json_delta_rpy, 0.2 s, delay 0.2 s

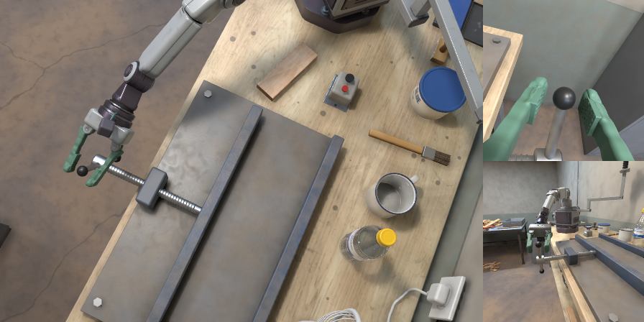R 695 280 1010, 75 57 -33, 61 -79 4, 37. Camera 532 578 1949, -14 -22 -96, -94 34 6

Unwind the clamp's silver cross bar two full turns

{"arm": {"grip": 0.10}}
